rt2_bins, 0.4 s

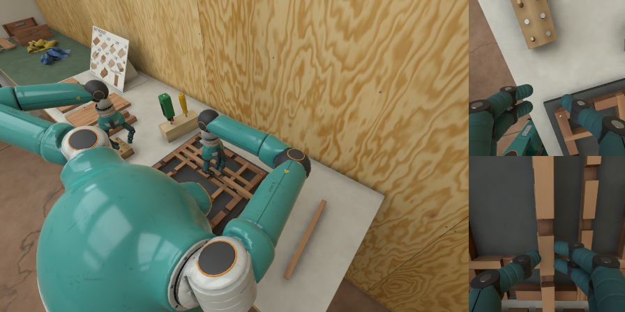R 350 111 87, -4 -2 -100, 100 2 -4, 12, tips 0 -15 145, 12 14 146, -12 14 147. L 193 466 141, 0 -1 -100, 93 -37 0, 33, tips 0 26 145, 12 -25 146, -12 -25 147. Base. Camera -32 -346 794, 50 46 -73, 65 -76 -3

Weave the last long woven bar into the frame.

0 76 167 118 128 128 129 255 128 128 128 128 128 128 128 128 128 128 128 128 128 128 128 187 128 128 128 128 128 128 128 128 128 128 128 128
